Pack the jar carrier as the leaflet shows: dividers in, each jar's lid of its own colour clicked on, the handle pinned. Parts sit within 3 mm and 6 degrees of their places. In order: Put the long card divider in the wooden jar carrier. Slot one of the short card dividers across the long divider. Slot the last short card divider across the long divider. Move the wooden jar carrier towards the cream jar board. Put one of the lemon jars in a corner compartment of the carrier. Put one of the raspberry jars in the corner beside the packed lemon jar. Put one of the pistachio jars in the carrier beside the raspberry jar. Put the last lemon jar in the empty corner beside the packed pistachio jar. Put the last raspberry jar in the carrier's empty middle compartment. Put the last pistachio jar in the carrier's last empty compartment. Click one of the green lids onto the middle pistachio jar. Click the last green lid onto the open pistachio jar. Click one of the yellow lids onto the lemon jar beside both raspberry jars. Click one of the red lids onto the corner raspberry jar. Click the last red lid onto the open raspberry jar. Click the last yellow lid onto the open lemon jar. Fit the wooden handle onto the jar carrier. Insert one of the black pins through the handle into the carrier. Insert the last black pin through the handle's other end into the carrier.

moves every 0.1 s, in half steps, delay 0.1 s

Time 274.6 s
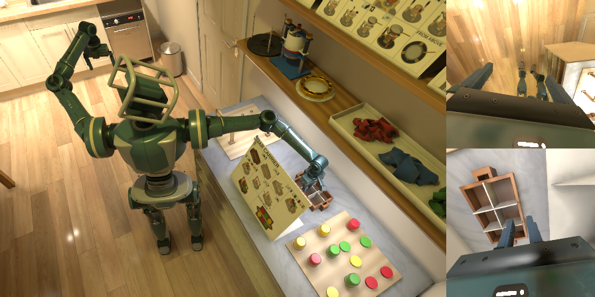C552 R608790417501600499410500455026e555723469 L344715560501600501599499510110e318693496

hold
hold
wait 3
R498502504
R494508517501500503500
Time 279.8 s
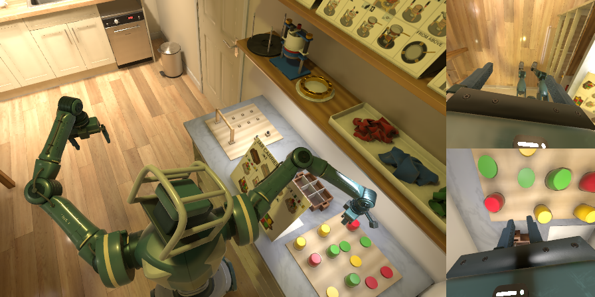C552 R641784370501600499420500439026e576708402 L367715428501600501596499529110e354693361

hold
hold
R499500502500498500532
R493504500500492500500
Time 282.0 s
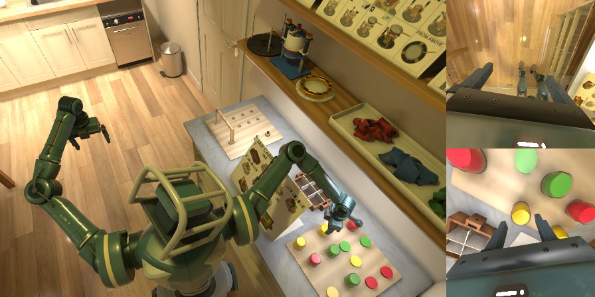C552 R623795368501600500468500405058e570705406 L368715428501600501596499528110e354693361

R497524500
R499516502
R499508502
hold
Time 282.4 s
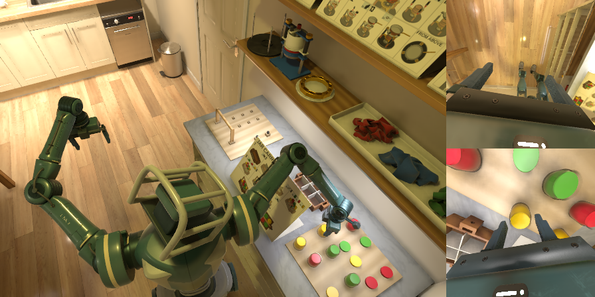C552 R623800368501600500468500405058e571706406 L368715428501600501596499528110e354693361

hold
R500500500500500500472
hold
hold
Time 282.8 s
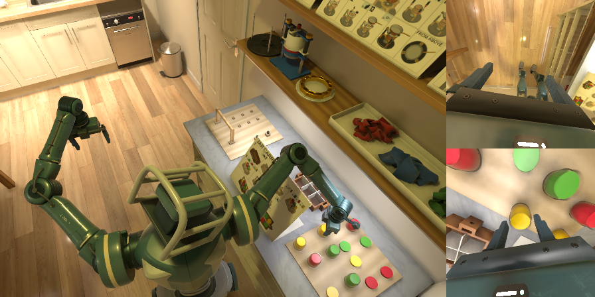C552 R623800368501600500468500405044e571706406 L368715428501600501596499528110e354693361

hold
hold
R499490504
R497478510
R492456529
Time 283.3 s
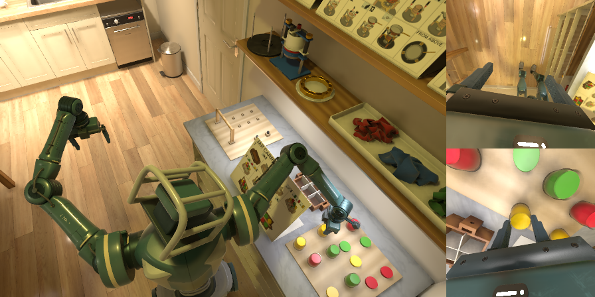C552 R623799368501600500468500405042e570705407 L368715428501600501596499528110e354693361

R487440550
R483440572
R479452588
R476470599
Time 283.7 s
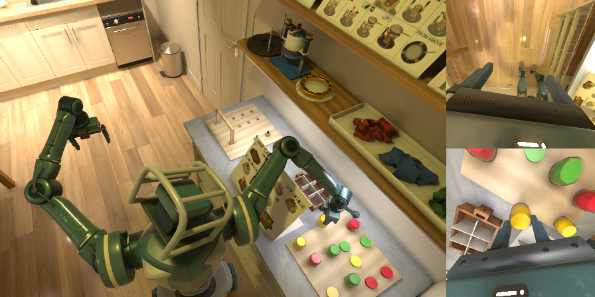C552 R620788380501600500468500405042e558700413 L368715428501600501596499529110e354693361

R476482606
R475488607
R475488610
R475490610
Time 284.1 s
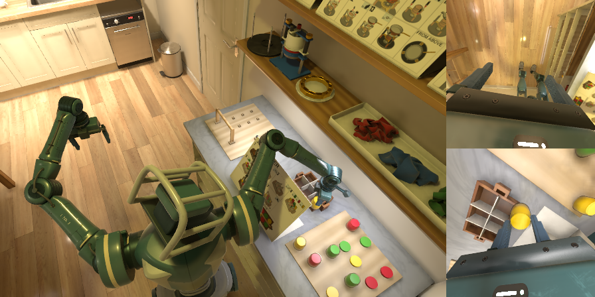C552 R615784402501600500468500405042e546700419 L368715428501600501596499528110e354693361

R475492610
R476494606
R479496598
R484496574
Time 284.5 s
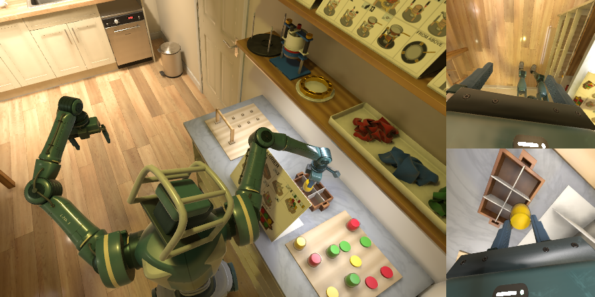C552 R610783422501600499468500405042e539702421 L368715428501600501596499528110e354693361

R490496549
R495496524
hold
hold
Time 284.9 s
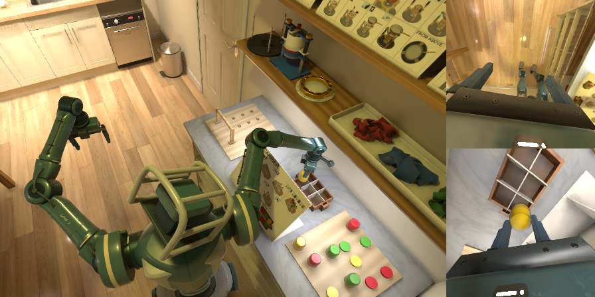C552 R608782434501600500468500405042e537704423 L368715428501600501596499528110e354693361

hold
R505506496
R506514495
R506530495
R502546497
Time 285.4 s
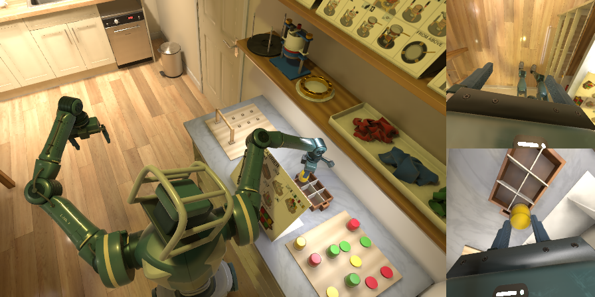C552 R609784433501600500468500405042e538705423 L368715428501600501596499528110e354693361

R501556498
R501554498
R501546498
R500536500
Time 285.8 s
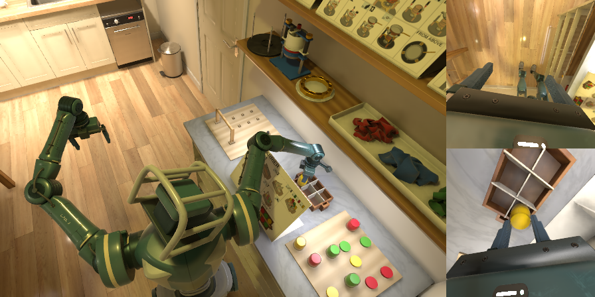C552 R609796433501600500468500405042e541712423 L368715428501600501596499528110e354693361

R500524500
R500512500
hold
R499500502
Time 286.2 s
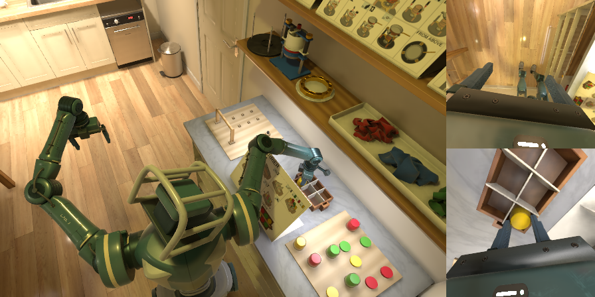C552 R609800433501600500468500405042e541714423 L368715428501600501596499528110e354693361

hold
hold
R500500500500500500514
R500500500500500500509
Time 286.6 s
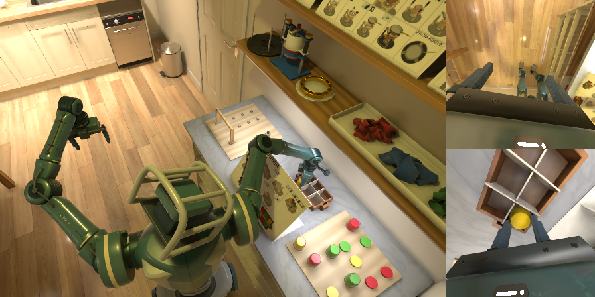C552 R609800433501600500468500405043e541714423 L368715428501600501596499528110e354693361

hold
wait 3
R502490497500502500500
R507482493500506500507
R518474481500516500500
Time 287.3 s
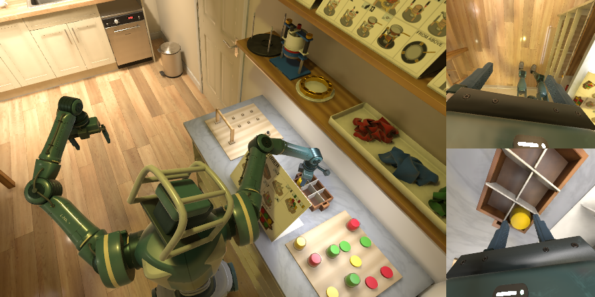C552 R610799433501600500467500406051e541713423 L368715428501600501596499528110e354693361

R533472464500528500500
R548478446500542500500
R558490433500552500500
R565496426500556500500
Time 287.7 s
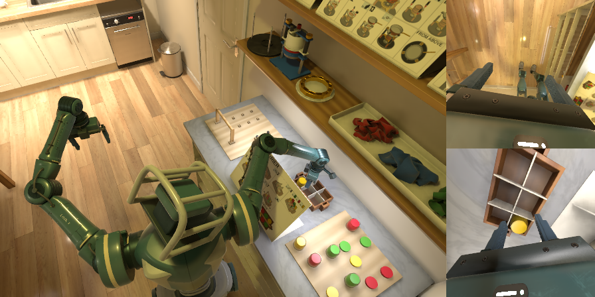C552 R617794424501600500446500416058e548712420 L368715428501600501596499528110e354693361

R568496426500556500500
R562496426500556500500
R562496424500556500500
R562496424500556500500
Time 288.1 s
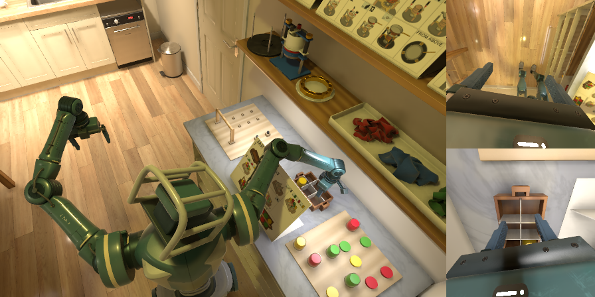C552 R631793408500600499416500445058e561714414 L368715428501600501596499528110e354693361

R565494423500556500500
R565494426500558500500
R564496428500558500500
R564498428498556499500
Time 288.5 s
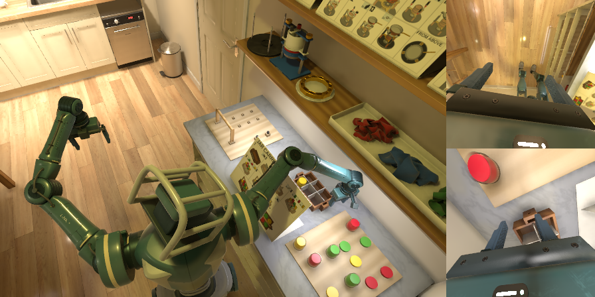C552 R644792392500600499401500484058e575717404 L368715428501600501596499528110e354693361

R563500425498556499500
R556502432500550500500
R547504445500542500500
R532506466501528498500
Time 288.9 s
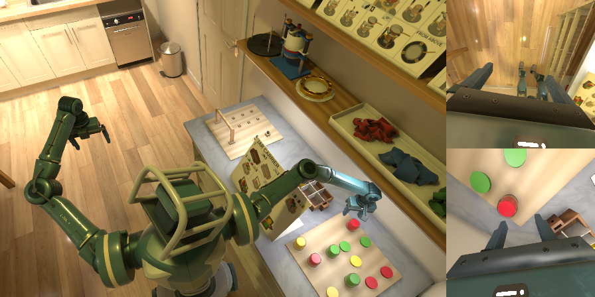C552 R656792377499600499403499522058e586720390 L368715428501600501596499528110e354693361

R517508483501516498500
hold
hold
R500500500
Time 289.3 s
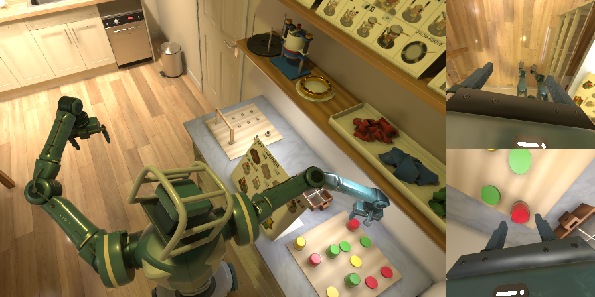C552 R659794374499600499405500532058e588720387 L368715428501600501596499528110e354693361

hold
hold
R502508501
R502516501
R502524501
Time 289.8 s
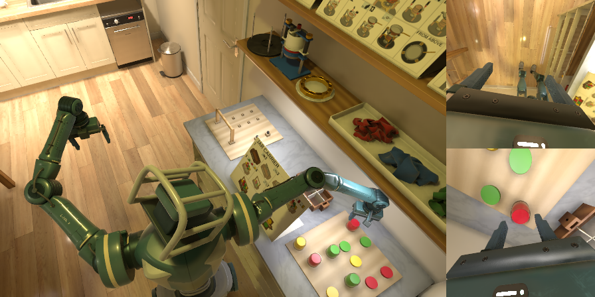C552 R660795374499600499405500532058e588721386 L368715428501600501596499528110e354693361

R503528500498500499500
R503526500
R500520500
hold
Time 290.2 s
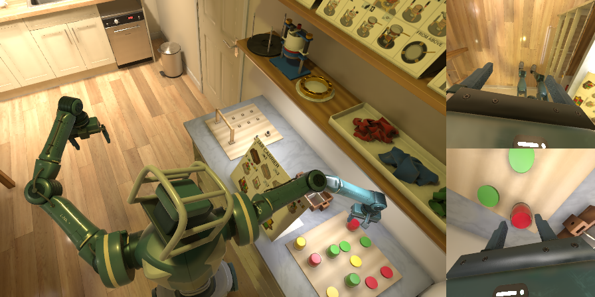C552 R660800374500600499405500532058e589722384 L368715428501600501596499528110e354693361

hold
R500500500
hold
R500500500500500500472
hold
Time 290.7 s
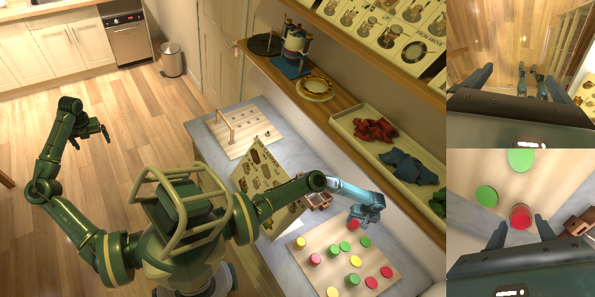C552 R660801374500600499405500532056e589722384 L368715428501600501596499528110e354693361

hold
hold
hold
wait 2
R500492503500498500500
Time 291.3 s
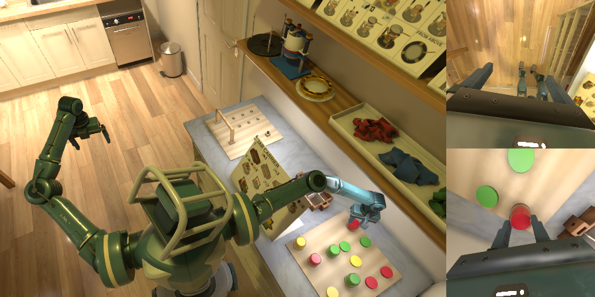C552 R660801374500600499405500532042e589722384 L368715428501600501596499528110e354693361

R497482508500494500500
R487462518500484500500
R478448531500472500500
R471444551500458500500
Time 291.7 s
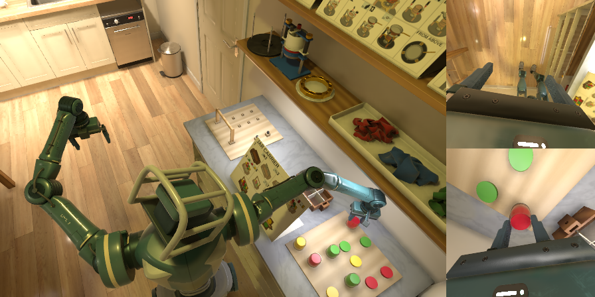C552 R658794377500600499402500521042e586720390 L368715428501600501596499528110e354693361

R465454563500450500500
R459468571500446500500
R454482575500446500500
R453490580499446502500
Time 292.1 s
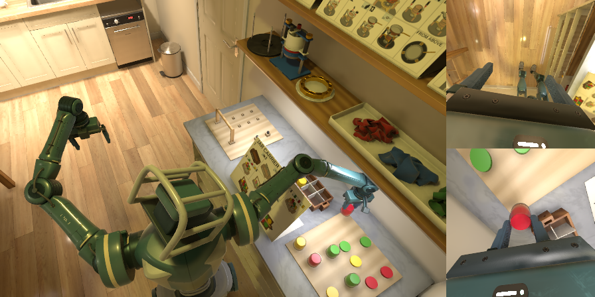C552 R649787392501600499401501483042e576716402 L368715428501600501596499528110e354693361

R454494582499446502500
R452492584502446501500
R452490581502446501500
R452492581500446500500
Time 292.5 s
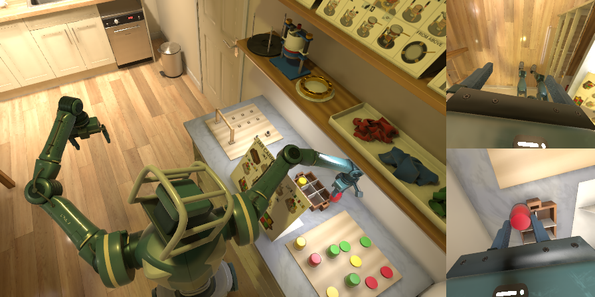C552 R640785409501600500416500446042e566713411 L368715428501600501596499528110e355693361

R451496583500446500500
R449494582500448500500
R449492579500448500500
R451490576500448500500
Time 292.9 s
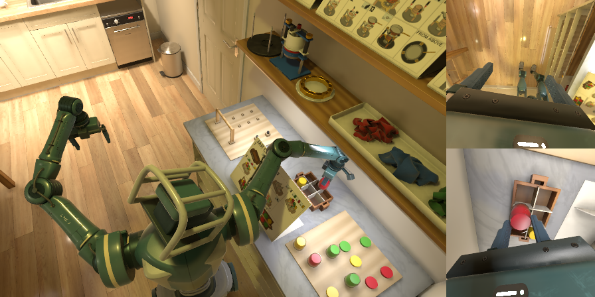C552 R631784425501600499439500421042e559712415 L368715428501600501596499528110e354693361

R456492572502452501500
R468492556502464501500
R480494535500478500500
R491496516500490500500
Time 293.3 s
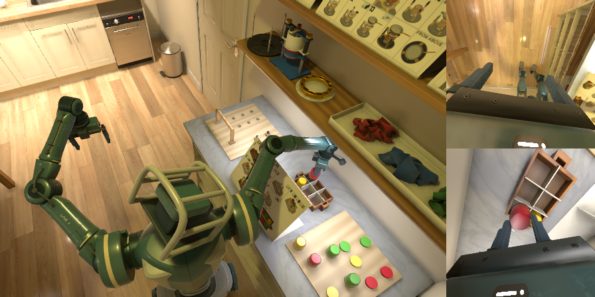C552 R622783439501600500467500406042e551711419 L368715428501600501596499528110e354693361

hold
hold
R500508500
R499518502
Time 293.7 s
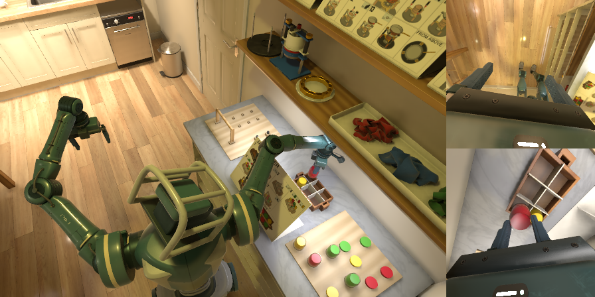C552 R622783439501600500468500405042e551711419 L368715428501600501596499528110e354693361

R498534503
R500544503
R502552501
R500554500
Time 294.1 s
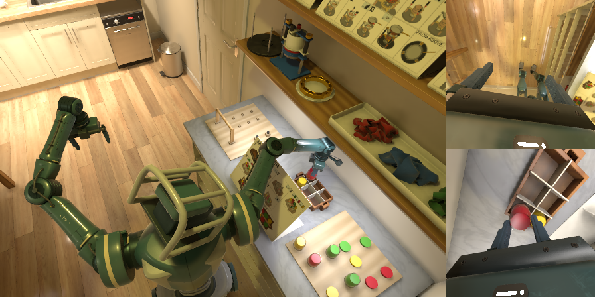C552 R622790440501600500468500405042e552714419 L368715428501600501596499528110e354693361

R498548499
R500534500
R500520500
R501512498
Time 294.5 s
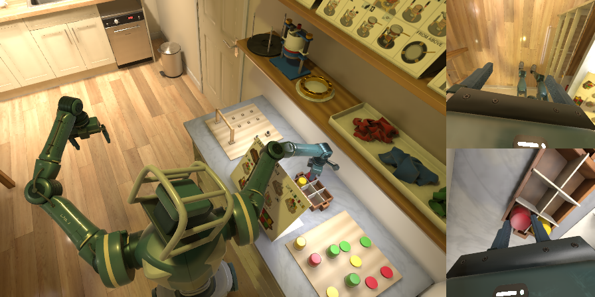C552 R622800440501600500468500405042e553721419 L368715428501600501596499528110e354693361

hold
hold
hold
R499500502500500500515
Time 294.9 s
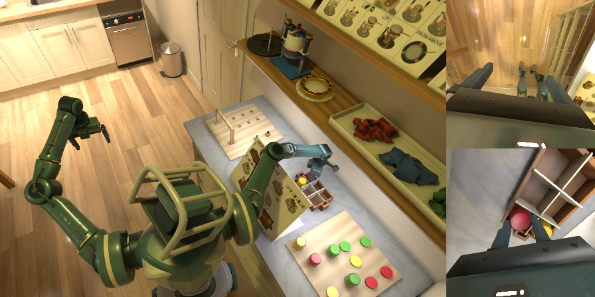C552 R622801440501600500468500405042e554721419 L368715428501600501596499528110e354693361

R499500502500500500509
hold
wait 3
R501490498
R501480496500500500507
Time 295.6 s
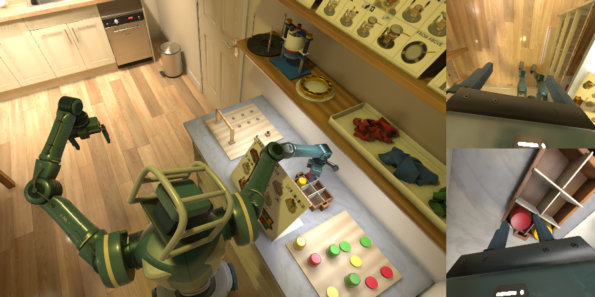C552 R622801440501600500468500405051e554721419 L368715428501600501596499528110e354693361

R501470478
R503468458
R503476431
R505486407
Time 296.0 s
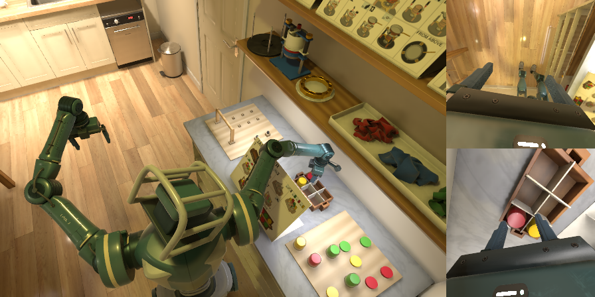C552 R622795434501600500468500405058e552715419 L368715428501600501596499528110e354693361

R505494393
R507496390e509486494
R507498390
R506500391
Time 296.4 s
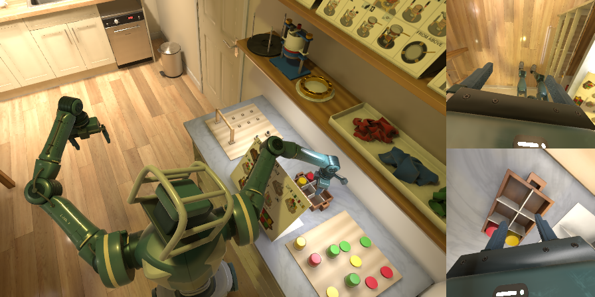C552 R623793414501600501468501405058e553712419 L368715428501600501596499528110e354692361

R506500389
R506498389
R506496389
R505496393
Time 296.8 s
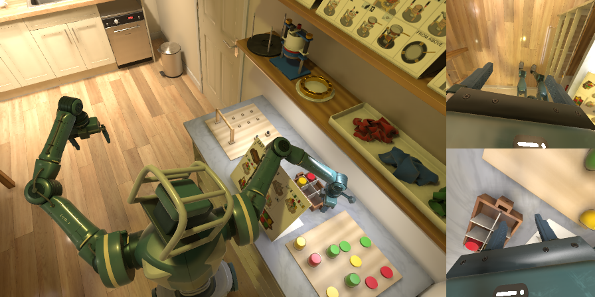C552 R625793388501600500468501405058e561709414 L368715428501600501596499528110e354693361

R508496393
R509496391
R510496389
R509498391
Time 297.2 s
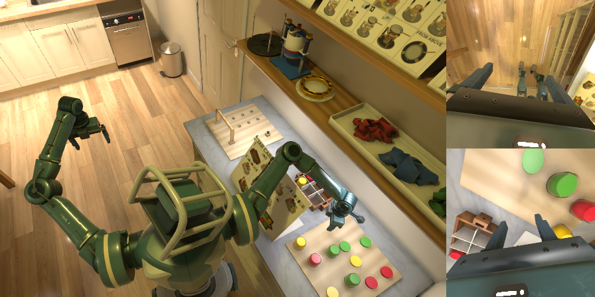C552 R626792365501600500468501405058e572709406 L368715428501600501596499528110e354693361

R506502401
R505506417
R504508446
R503508472
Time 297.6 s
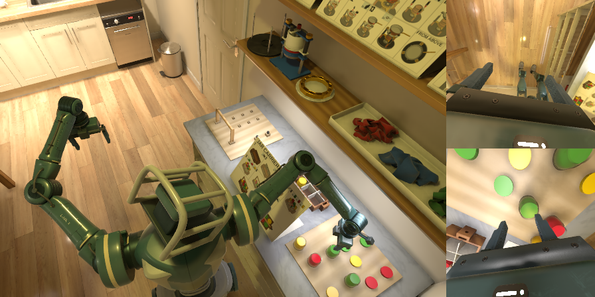C552 R628793346501600500468500405058e580712397 L368715428501600501596499528110e354693361

R500506490
R500502497
hold
hold
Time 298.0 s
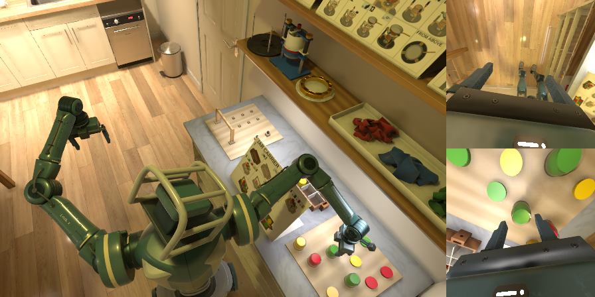C552 R628794344501600500468500405058e581712396 L368715428501600501596499529110e354692361

R500506500
R500514500
R500522497
R498526499
R500524500
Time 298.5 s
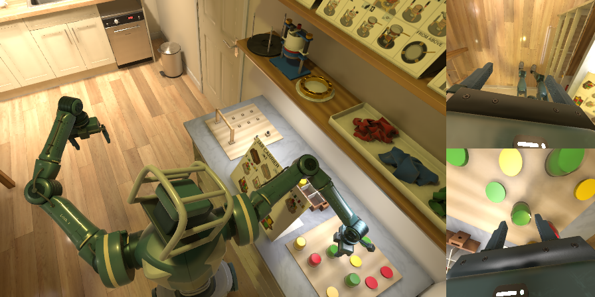C552 R628797343501600500468500405058e582712395 L368715428501600501596499528110e354692361

R500518500
R498510499
hold
R500500500
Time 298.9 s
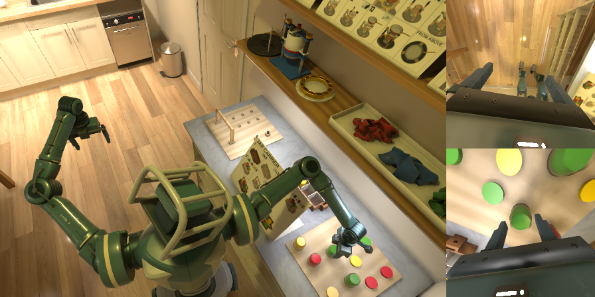C552 R627800343501600500468500405058e583713394 L368715428501600501596499528110e354692361

hold
R500500500498498499472
hold
R500500500500500500500
hold
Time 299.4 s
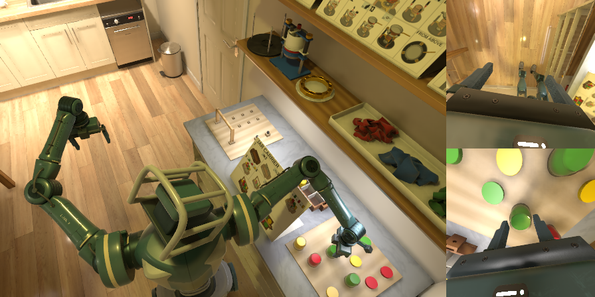C552 R627800343501600499468500405043e582713395 L368715428501600501596499528110e354692361

hold
hold
R500498500
R500490503
R501480508
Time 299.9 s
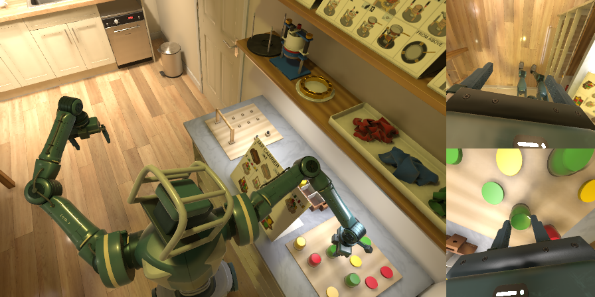C552 R628800343501600500468500405042e582713395 L368715428501600501596499528110e354693361

R501464526
R501452543
R501452567
R498464585e450492550
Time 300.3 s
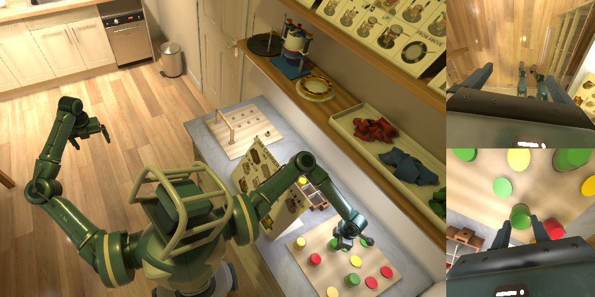C552 R628791352501600500468500405042e577710401 L368715428501600501596499528110e354692361

R496480598
R498490602
R501490602
R503486603
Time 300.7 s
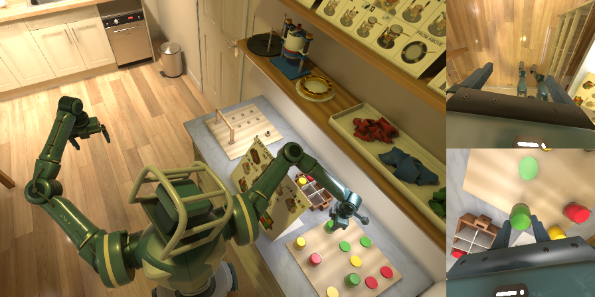C552 R628788373501600499468500405042e566709410 L368715428501600501596499528110e355693361

R500486603
R500488603
R500490603
R501490606
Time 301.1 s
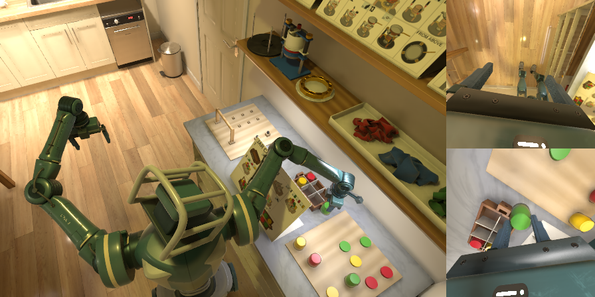C552 R628785395501600499468500405042e558708415 L368715428501600501596499528110e355693361

R502490604
R503488603
R503488596
R502490587
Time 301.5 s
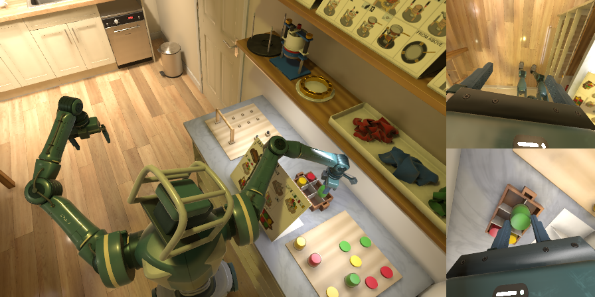C552 R628783417501600499468500405042e555710417 L368715428501600501596499528110e355693361

R500492566
R499494543
R499496522
hold
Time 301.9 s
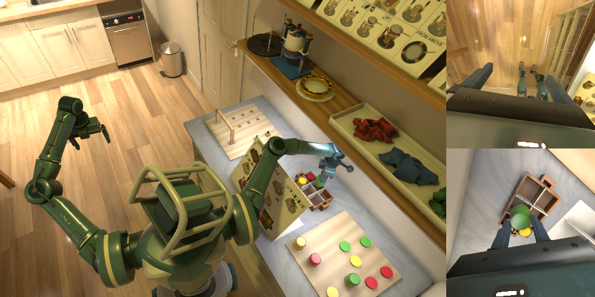C552 R628782427501600500468500405042e555711418 L368715428501600501596499528110e355693361

hold
hold
R500508500
R500518500
R500534500
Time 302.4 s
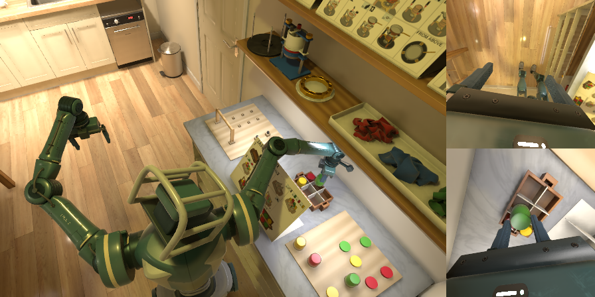C552 R628783427501600500468500405042e555712418 L368715428501600501596499528110e355693361

R500546500
R500552500
R500552500
R500546500
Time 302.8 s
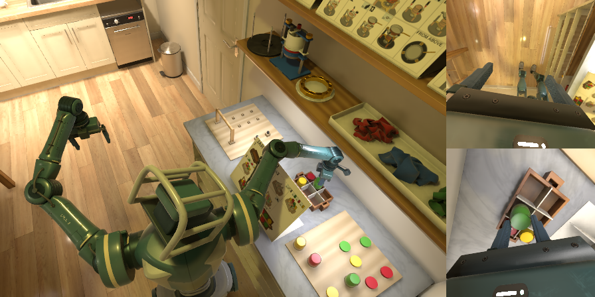C552 R628793427501600500468500405042e556718417 L368715428501600501596499528110e355693361

R500536500
R500524500
R500514500
hold
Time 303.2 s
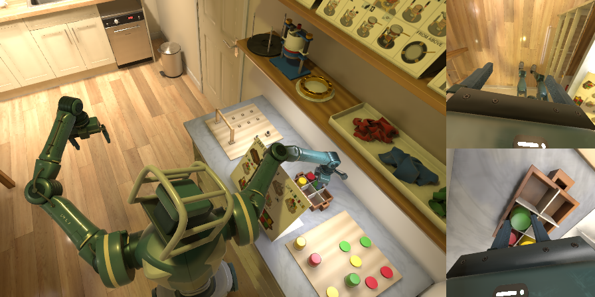C552 R628801427501600500468500405042e557721417 L368715428501600501596499528110e355693361

R500502500
hold
hold
R500500500
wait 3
R500500500500500500514
R500500500500500500509
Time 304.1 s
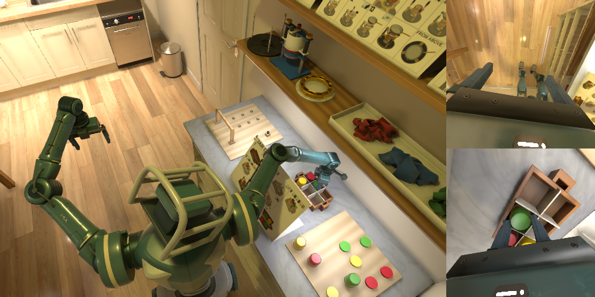C552 R628801427501600500468500405044e557721417 L368715428501600501596499528110e355693361

hold
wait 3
R500492500
R500480500
R499462502
